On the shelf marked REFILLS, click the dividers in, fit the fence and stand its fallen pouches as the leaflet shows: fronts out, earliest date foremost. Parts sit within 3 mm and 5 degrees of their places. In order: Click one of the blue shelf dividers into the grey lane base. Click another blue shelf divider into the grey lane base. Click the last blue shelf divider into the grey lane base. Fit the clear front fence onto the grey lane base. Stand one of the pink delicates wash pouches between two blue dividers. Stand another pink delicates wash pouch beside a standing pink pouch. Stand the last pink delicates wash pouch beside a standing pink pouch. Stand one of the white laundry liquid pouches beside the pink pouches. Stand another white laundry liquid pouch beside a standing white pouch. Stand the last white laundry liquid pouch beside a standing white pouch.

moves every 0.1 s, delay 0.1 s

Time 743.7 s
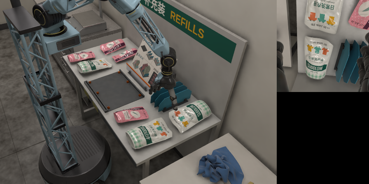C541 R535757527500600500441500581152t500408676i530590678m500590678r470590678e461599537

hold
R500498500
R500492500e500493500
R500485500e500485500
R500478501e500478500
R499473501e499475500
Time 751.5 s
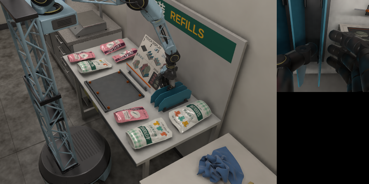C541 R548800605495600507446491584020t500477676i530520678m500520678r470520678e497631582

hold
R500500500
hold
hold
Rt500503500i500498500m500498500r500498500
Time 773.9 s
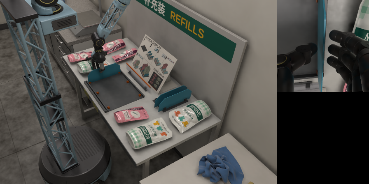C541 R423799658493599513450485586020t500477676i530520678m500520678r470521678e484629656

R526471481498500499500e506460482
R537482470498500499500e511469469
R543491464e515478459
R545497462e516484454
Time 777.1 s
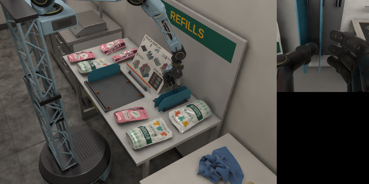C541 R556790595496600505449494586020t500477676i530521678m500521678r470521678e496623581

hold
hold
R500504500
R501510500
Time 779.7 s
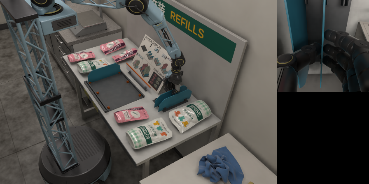C541 R557802595496600505449494586000t500487676i530510678m500510678r470510679e496636582

R500499500t500521489
R500495500i500489495m500490496
R500491500
R500486499
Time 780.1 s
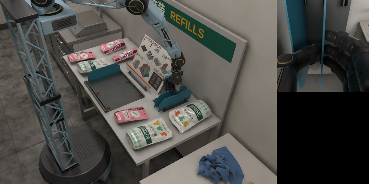C541 R557802595496600505449494586000t500489675i530509678m500509677r470510678e496635582

R499484499
R500478499
R498473500
R495462499
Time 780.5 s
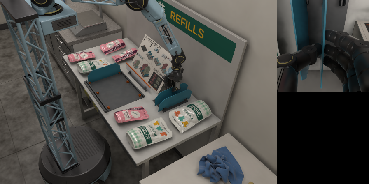C541 R556795594496600505449494586000t500489675i530509678m500509677r470510678e496629581

R487458496501500501500
R472467489
R456484482502500502500
R448496477
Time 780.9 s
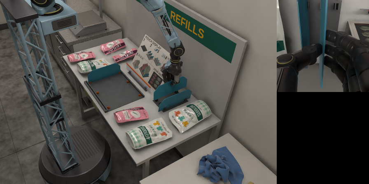C541 R551781593496600505449494586000t500489675i530509678m500509677r470510678e494612578

R448500475
R448500476501500501500
R448500477
R447500481501500502500
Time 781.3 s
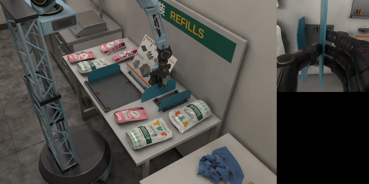C541 R530780584496600507449492586000t500489675i530509678m500509677r470510678e491603569

R448500485
R447500494501500501500
R446500502501500501500
R447500513502500502500
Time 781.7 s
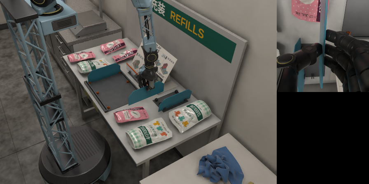C541 R509780578495600508450490586000t500489675i530509678m500509677r470510678e488598563

R451501523
R456502532
R460502538
R462501541501500501500
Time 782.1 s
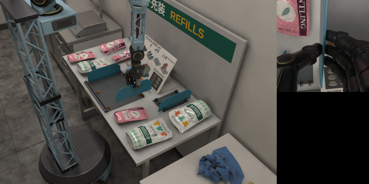C541 R489781586493599510450488586000t500489675i530509678m500509677r470510678e489596570

R463501541e507504539
R463500542e506504543
R463500543500499501500e505505547
R462500544e504507549
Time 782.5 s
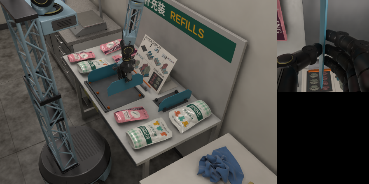C541 R474781603493599511450487586000t500489675i530509678m500509677r470510678e493597587

R461502543e502510551
R461504541e500513552
R463508540e499518549
R470516534e500525541
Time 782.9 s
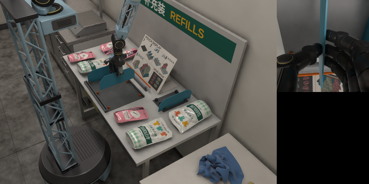C541 R459782621492599511449487585000t500489675i530509678m500509677r470510678e494601608

R479525525e501533531
R488528513e502534517
R495524505e502528507
R497518500e502521501
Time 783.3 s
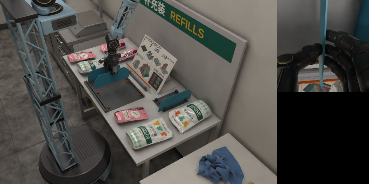C541 R450791632492599511449487585000t500489675i530509678m500509677r470510678e494613622

R499512500e501514499
R500506500
hold
hold
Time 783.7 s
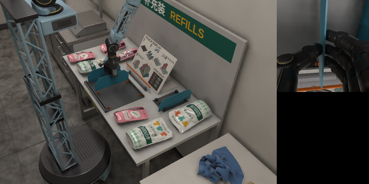C541 R449797632492599511449487585000t500489675i530509678m500509677r470510678e495619622

hold
hold
R501500499499501499500
R502500498497501498500
R501500499
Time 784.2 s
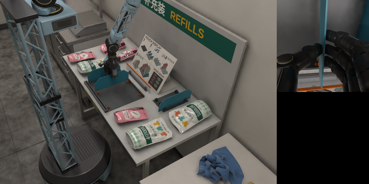C541 R449797632493599511450487585000t500489675i530509678m500509677r470510678e495619622

R500500500499500499500
hold
hold
hold
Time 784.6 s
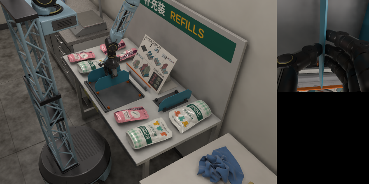C541 R450797632494599509450490586000t500489675i530509678m500509677r470510678e494619626

R499501501
R499502501499500501500
R500503501498500502500
R503504502498500503500
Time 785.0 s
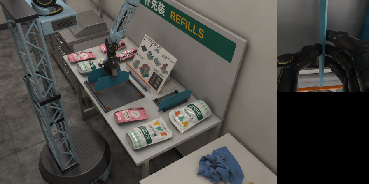C541 R449797632494599508450490586000t500489675i530509678m500509677r470510678e494620627

R504504502
R504502502499500501500
R503501502
hold
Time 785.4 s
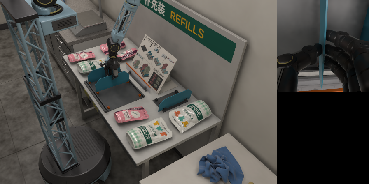C541 R450799632491599506450490586000t500489675i530509678m500509677r470510678e494620629

R500501500501500499500
R499502498502500497500
R498503498502500497500
R497504500
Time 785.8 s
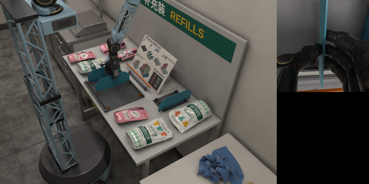C541 R451799632492599507450490586000t500489675i530509678m500509677r470510678e494621628

R498505501501500499500
R499506500
R500507498
R500507498
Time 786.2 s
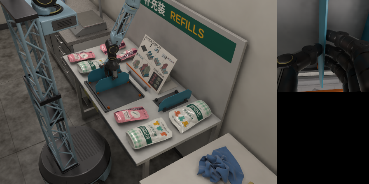C541 R450801632494599508450490586000t500489675i530509678m500509677r470510678e494624628

R501504499
R501504499t500519491i500488495m500489496r500487495
R500503501
R499503503
